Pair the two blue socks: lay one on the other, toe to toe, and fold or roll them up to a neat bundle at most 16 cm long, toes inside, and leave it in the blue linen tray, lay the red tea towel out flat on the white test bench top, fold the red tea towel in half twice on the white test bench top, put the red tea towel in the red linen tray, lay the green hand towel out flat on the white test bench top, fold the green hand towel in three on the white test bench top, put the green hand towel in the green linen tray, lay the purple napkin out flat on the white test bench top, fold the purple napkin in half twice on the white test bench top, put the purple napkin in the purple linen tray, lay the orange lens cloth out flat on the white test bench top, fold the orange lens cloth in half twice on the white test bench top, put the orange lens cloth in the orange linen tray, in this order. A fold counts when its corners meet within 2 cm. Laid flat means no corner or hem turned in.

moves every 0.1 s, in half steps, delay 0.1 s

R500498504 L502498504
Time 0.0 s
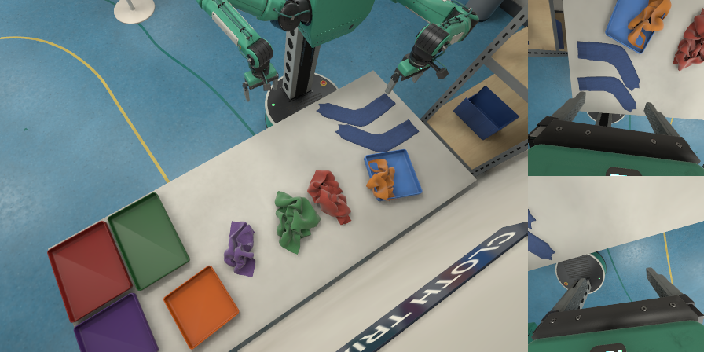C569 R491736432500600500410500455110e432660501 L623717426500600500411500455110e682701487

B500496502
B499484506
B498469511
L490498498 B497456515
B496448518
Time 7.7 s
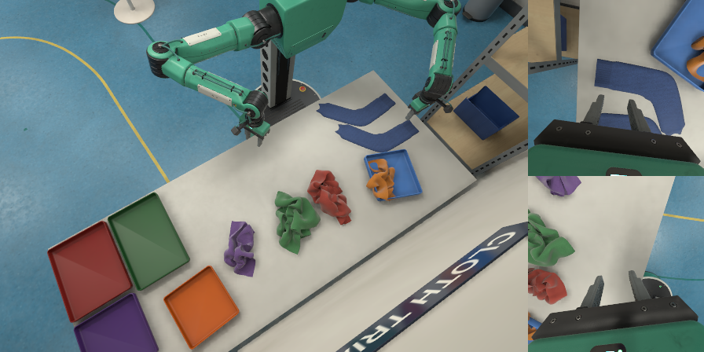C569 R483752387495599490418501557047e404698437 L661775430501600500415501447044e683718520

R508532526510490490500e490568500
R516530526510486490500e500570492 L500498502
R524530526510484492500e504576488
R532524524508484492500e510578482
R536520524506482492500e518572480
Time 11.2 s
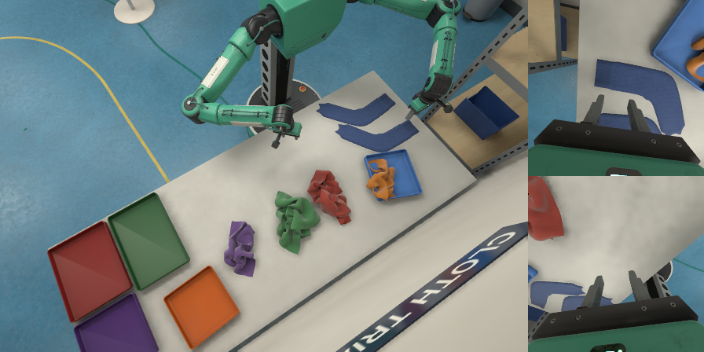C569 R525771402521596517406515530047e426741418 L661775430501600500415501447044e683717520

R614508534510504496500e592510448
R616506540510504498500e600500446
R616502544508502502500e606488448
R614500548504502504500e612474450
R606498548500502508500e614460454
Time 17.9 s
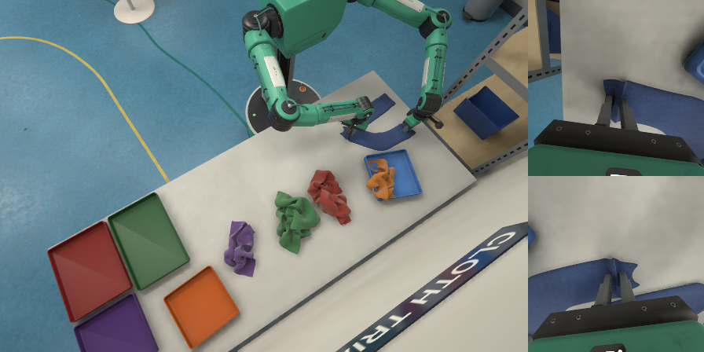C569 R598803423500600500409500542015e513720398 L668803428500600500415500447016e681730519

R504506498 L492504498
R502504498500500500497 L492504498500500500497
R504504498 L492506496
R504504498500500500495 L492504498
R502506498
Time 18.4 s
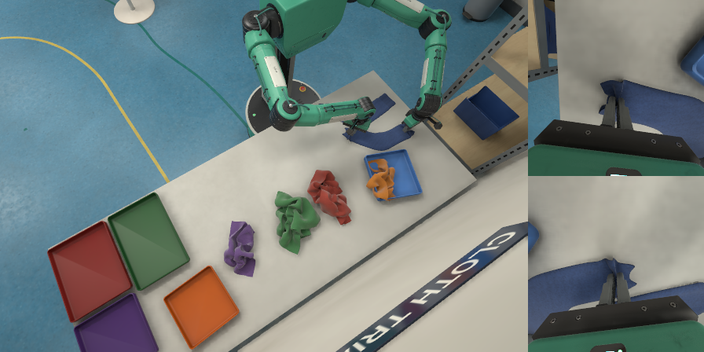C569 R599803423500600500409500542005e514720398 L667803427501600500415500447005e681730518

L494506500500500502495
R498504500
L496504500
hold
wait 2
R498492500 L496492502
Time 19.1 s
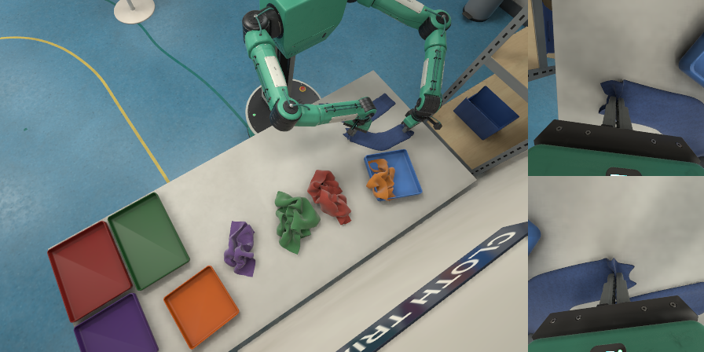C569 R600803422500600500409500542004e514720398 L666803427500600500415500447003e681731518

R498478502 L494476504
R500460504 L492454506
R498444506500500500500 L490438508
R496440508 L488436510
R492444510 L484444514
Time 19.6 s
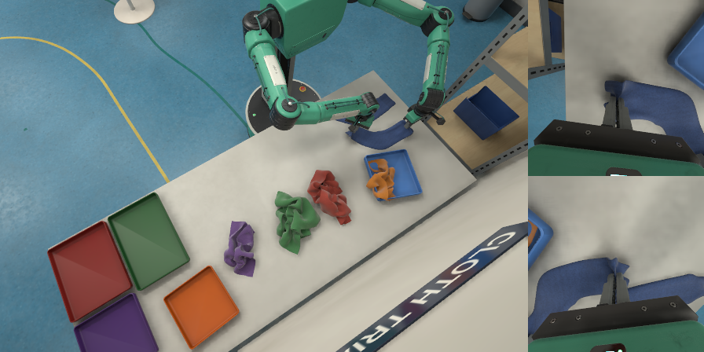C569 R600792423500600500409500542004e513715397 L664791429500600499415500447003e682726520

R486452514500498500500e492472498 L478454524502498500500e504490502
R474462524500494500500e486474496 L472464534502496500500e510480518
R466468532500492500500 L466470542500496500500
R460470538500492500500 L462470546500496500500
R460474538500492500500 L460474548500494500500
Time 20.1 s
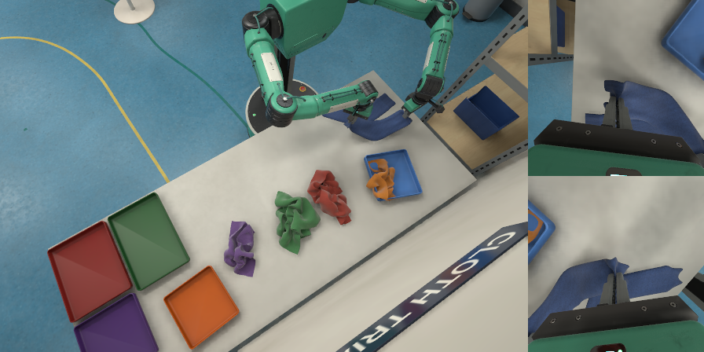C569 R593782430500600499407501538004e508708396 L657782438500600500417500445003e685721526

R460476538502492502500 L460474548
R460476538502494502500 L460476548500496502500
R460476536500494500500 L462476546502496502500
R466480530500494500500e484484498 L468480536502496500500
R476486522500494500500 L478486526500496500500
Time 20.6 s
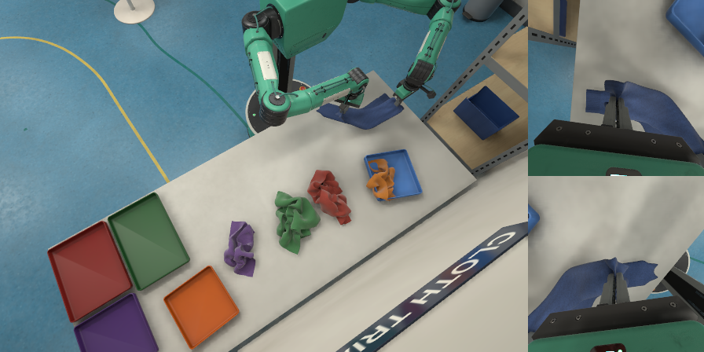C569 R583776439500600500405500532004e503705395 L647776449500600500419500441003e688720533

R488492512 L488494514500498500500
hold
hold
hold
hold
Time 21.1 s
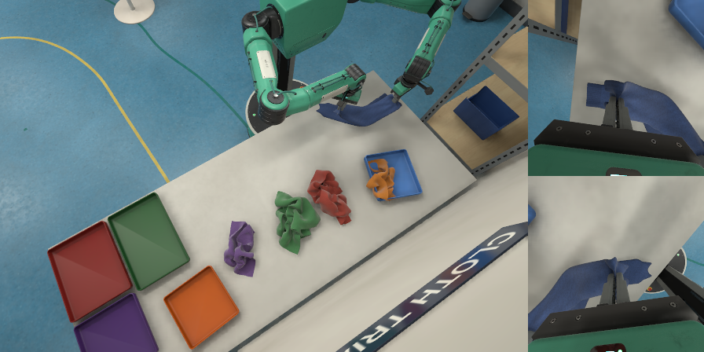C569 R582775440500600500405500531004e502704395 L646775451500600500420500440003e688720534

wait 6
R496506506 L496504506
R494514512 L496512512
R492522520 L496522518e502504510
R492526524 L496528522
R492530524 L496530524
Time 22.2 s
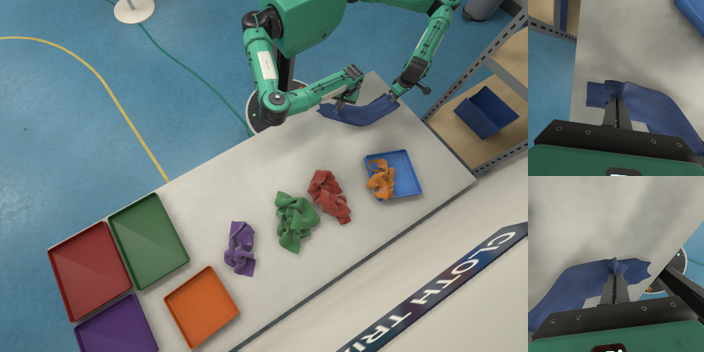C569 R581779443500600500405500531004e503705396 L646779454500600500420500440003e688720535

R492532522 L496532524
R492534520 L496532524
R492534522 L496532524
R494532522 L496532522
R494534520 L496532522
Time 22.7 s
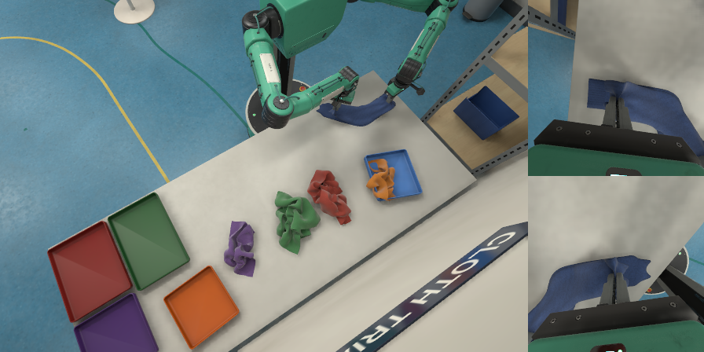C569 R579789450500600500405500531004e507712396 L645789460500600500420500440003e689725541

R494534518 L496532520
R494534518 L494534518
R496534516e514518504 L494536516
R496534514 L496536516e500512506
R496528512 L496528514
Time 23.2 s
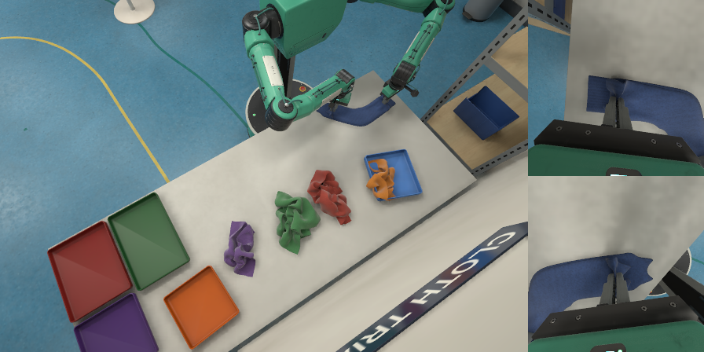C569 R579799454500600500405500531004e510718397 L644799465500600500420500440003e689729545

R496518510 L498516508
R496510506 L496510506
hold
hold
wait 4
R494498502500500500514 L502498502500500500514
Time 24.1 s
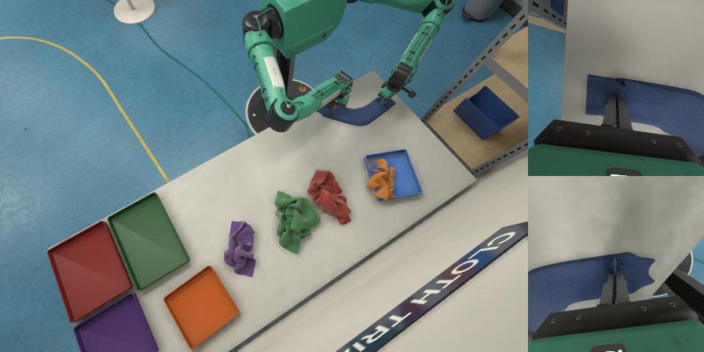C569 R578801455500600500405500531004e511720397 L644802466500600500420500440003e689730545

R490498504500500500516 L504498506500500500517
R490500504 L506498506
R490500504500500500508 L504498506500500500508
R488498504 L506498506
R488498504500500500508 L506498506500500500508
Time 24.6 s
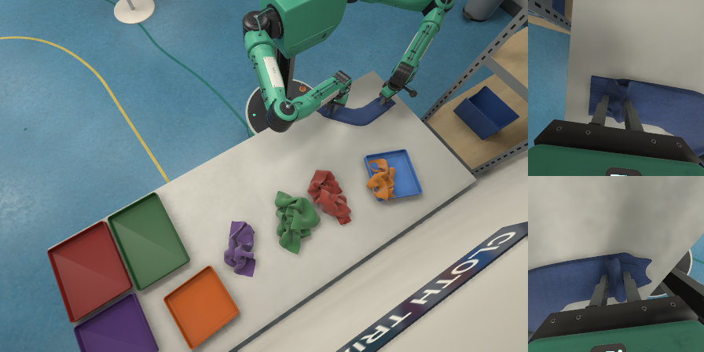C569 R576801456500600500405500531028e510720397 L646802467500600500420500440028e690729548

R488500502 L506498506
R488500502500500500508 L506500508500500500508
R488498504 L506500508
R490498504 L504498506
hold
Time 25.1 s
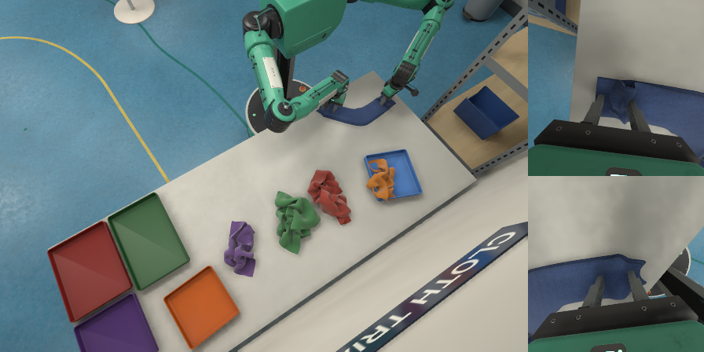C569 R574801456500600500405500531044e509720396 L648802469500600500420500440044e690729550

hold
hold
R498494502 L498486498
R498488502 L498474494
R498480500 L496458490
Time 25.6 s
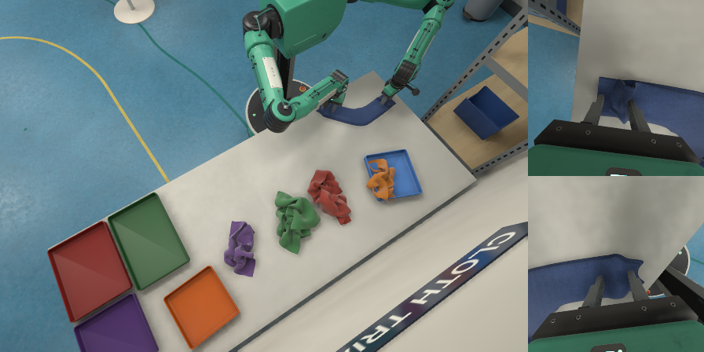C569 R573801457500600500405500531044e508720396 L648800469500600500420500440044e690729550

R500476500 L496448486
R500478500 L496452488
R498484502 L496466492
R498490502 L498482496
hold
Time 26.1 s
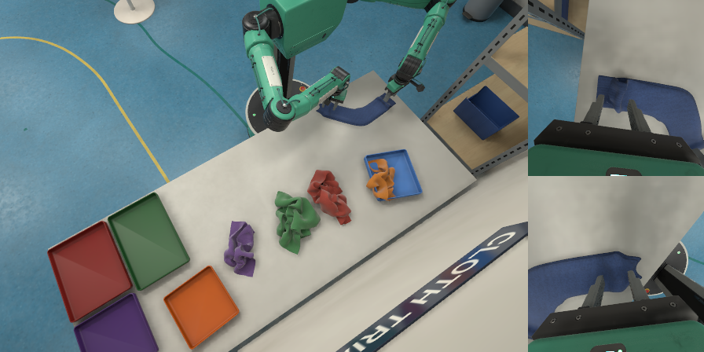C569 R574796457500600500405500531044e508717396 L647790466500600500420500440044e690725548

hold
hold
R496498500498494498500 L500494506
R494496500498486496500 L504488512
R494494502496478494500 L508484520e504486520
R494492502494472494500e500482500 L510482524
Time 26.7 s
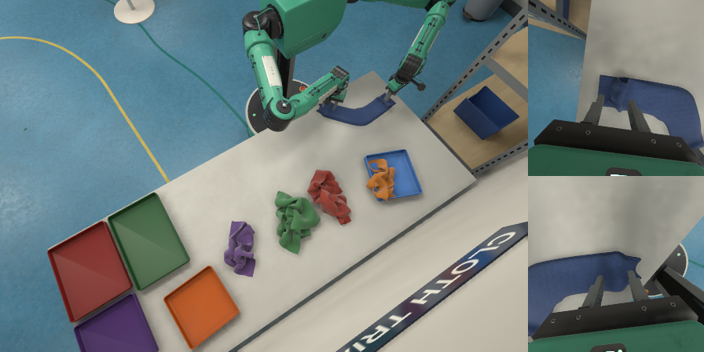C569 R573795457502600499403502524044e507716396 L648788467500600500420500440044e691723550

R494492502492470494500 L512480526
R494492502494470494500 L514480528
R494494502494470492500 L514480526
R492492502494470492500 L512480524
R492492502494470492500 L512480526
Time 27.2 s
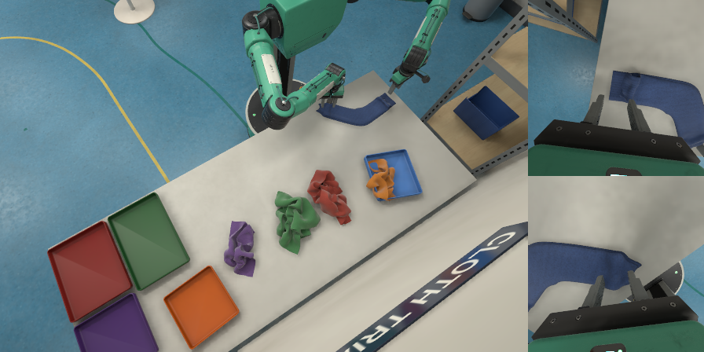C569 R572794457509599494400509496044e506713396 L652784474500600500420500440044e691721559

R494494502494470494500 L514480528
R494494502494470494500 L514480528
R494492502494470492500e488484498 L514480526
R492492502494470492500 L512480526
R492494500492470494503 L512480526
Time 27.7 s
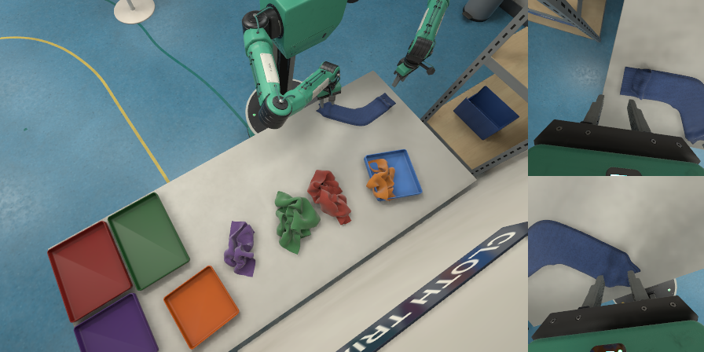C569 R571792457517598492406514468044e503709395 L657779481500600500420500440044e691718568

R494498502492470494500 L512480526
R496498502494470492495 L512480528
R494500502492472492500 L512482528
R494502500488472494500 L514482528
R496506500486472494500e502494500 L514482528500502500500
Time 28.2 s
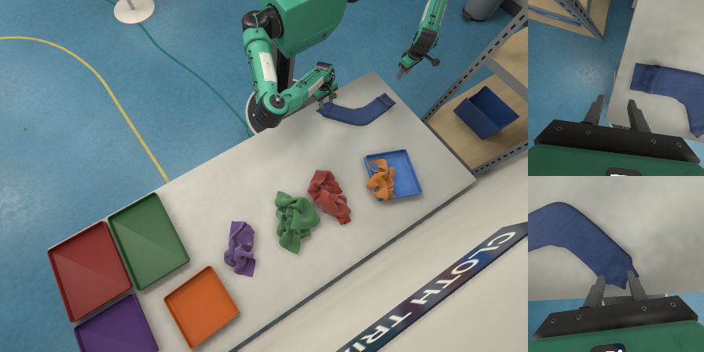C569 R570792458526596491420516443042e501708395 L660774488500600500420500440044e690716577

R496508500486472494500e502494500 L514484528500504500500
R496508500486472492500e502498502 L514484530
R496510502486474492500 L512484530500504498500
R496512504486474494500 L512486530
R496512502486472494500 L514486528500504500500
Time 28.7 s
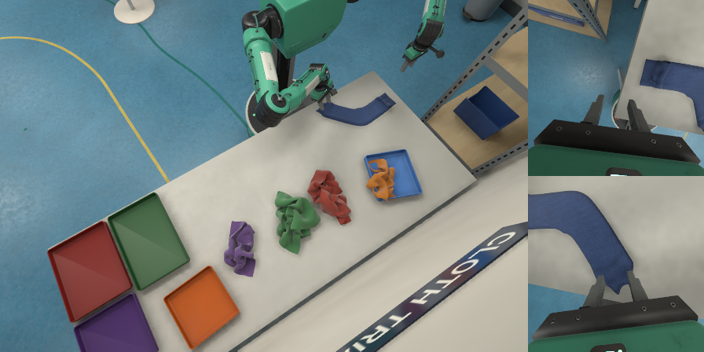C569 R570795458534593486438512422042e502708395 L665770496500600500418500443044e688715587

R498510500486472492500 L514486528500504500500
R498510500486472492500 L512486530500504500500
R496510500486472494500e500498500 L512486530502504500500
R496510502488474494500e500496500 L512486528502504500500
R496508502490480494500 L510488522
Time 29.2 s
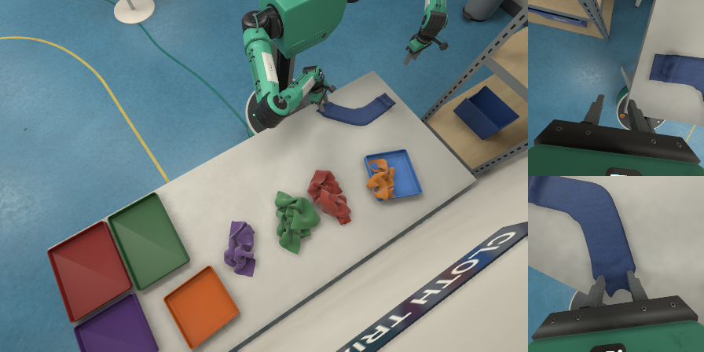C569 R569798458544589485461504408042e502709395 L669767504500600500416500446044e685714596

R496506500492486496500 L506492518500502500500
R498504500496492498500 L502494510
hold
hold
hold
